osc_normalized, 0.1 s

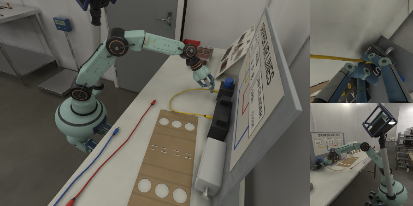R 681 252 62, 64 0 -77, 77 1 64, 21, tips 0 28 101, 12 6 146, -12 6 146. Base. Camera 678 -542 618, -29 68 -67, 92 40 1

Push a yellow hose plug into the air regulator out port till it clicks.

[0.000, 0.000, 0.000, 0.000, 0.000, 0.000, 0.53, 0.000, 0.001, 0.006, 0.015, 0.016, -0.001, -0.030, 0.015, 0.010, 0.000, 0.000, 0.000]
